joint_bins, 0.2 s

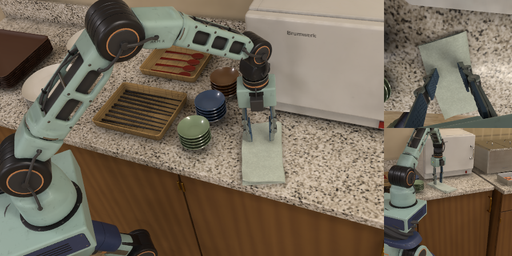R joints 3 43 12 86 -11 52 -52, 595 50 860, 1 0 -100, 91 -42 1, 47. Torso joints 313. Camera 262 -741 1734, 13 71 -69, 93 -33 -16

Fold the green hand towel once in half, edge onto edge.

128 130 128 128 128 126 128 87 128
